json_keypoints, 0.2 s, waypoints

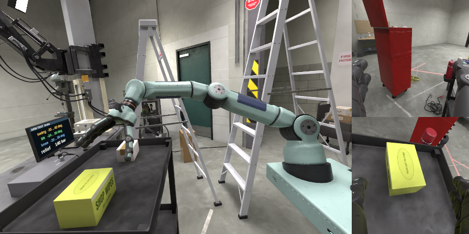R 872 -69 1220, 37 63 -68, 93 -25 27, 152, tips 0 -92 177, 15 90 178, -15 90 178. L 393 489 1390, 97 21 -7, 22 -97 8, 152, tips 0 92 177, 15 -91 178, -15 -91 178. Camera 612 491 1435, 0 -98 -21, -100 2 -7
{"right": {"points": [828.3, -145.1, 1301.9, 791.9, -47.9, 1196.8, 952.3, -90.8, 1242.8], "thumb": [0.0, -91.9, 176.7], "index": [15.2, 90.2, 178.2], "middle": [-15.2, 90.2, 178.2]}, "left": {"points": [276.2, 463.2, 1398.3, 411.9, 404.9, 1397.0, 374.3, 572.5, 1382.8], "thumb": [0.0, 92.1, 176.6], "index": [15.2, -90.6, 178.0], "middle": [-15.2, -90.6, 178.0]}}

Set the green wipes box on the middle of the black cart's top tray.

{"right": {"points": [829.6, -145.1, 1302.2, 792.9, -48.0, 1197.1, 953.5, -90.7, 1242.8], "thumb": [0.0, -91.7, 176.7], "index": [15.2, 90.1, 178.2], "middle": [-15.2, 90.1, 178.2]}, "left": {"points": [276.2, 463.5, 1398.2, 412.0, 405.2, 1396.9, 374.4, 572.7, 1382.6]}}
